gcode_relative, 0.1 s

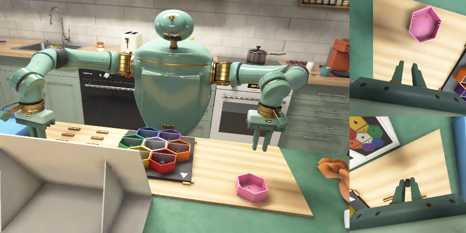R 616 -369 80, 0 -1 -100, -17 -99 0, 15. L 525 359 116, 0 0 -100, 0 -100 0, 22. Base. Camera 1246 144 531, -90 -9 -42, -13 99 6

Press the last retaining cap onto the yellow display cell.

T1 G91 G1 X-2.8 Y23.3 Z2.7 A0.1 B0.0 C0.6 S0.0
